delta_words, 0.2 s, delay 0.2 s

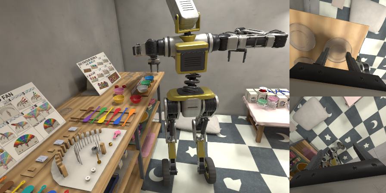R 680 386 1336, 0 100 0, 78 0 -63, 95. L 52 515 1668, 0 100 0, 95 0 -31, 53. Base. Camera 552, -4 43 90, 100 9 0

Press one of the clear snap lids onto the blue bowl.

L up 14 tipaway 0 close 9 B500500500
